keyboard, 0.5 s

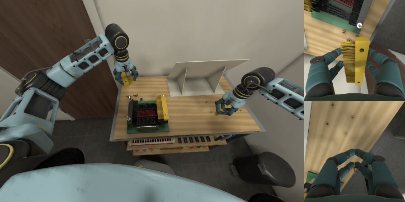R 373 467 275, 0 100 1, 52 1 -86, 0, tips 19 -4 130, 19 7 130, -19 7 131, -19 -7 131. L -136 383 427, -5 99 13, -93 0 -37, 51, tips 19 33 131, 19 -34 131, -19 -33 131, -19 34 131. Base. Head 11 54. Camera 611, 0 81 58, 100 0 0

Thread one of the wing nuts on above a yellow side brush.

R> d12 r40 s57 q58 L> x15
